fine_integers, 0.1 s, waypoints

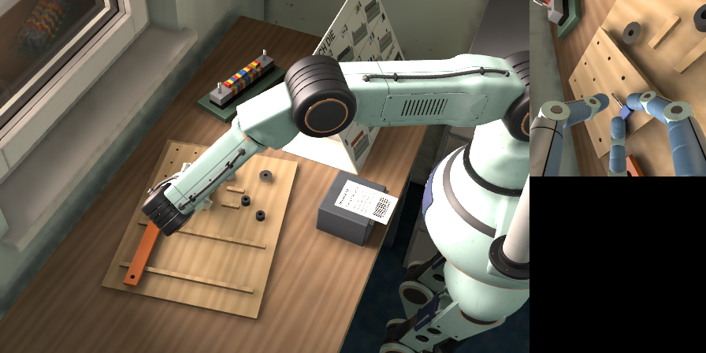R 587 173 48, 25 -71 -66, -23 61 -75, 24, tips 0 -20 146, 17 10 146, -17 10 147. Base. Camera 85 963 1149, 25 -61 -75, -92 -40 1
58705,17337,4774,-4839,27013,-12319,2404,0,-1976,14643,1746,985,14630,-1737,1041,14682,0,0,0

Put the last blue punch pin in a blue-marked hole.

58689,17293,4529,-4776,27034,-12327,2516,0,-1929,14647,1757,986,14626,-1738,1091,14691,-31,-9,1
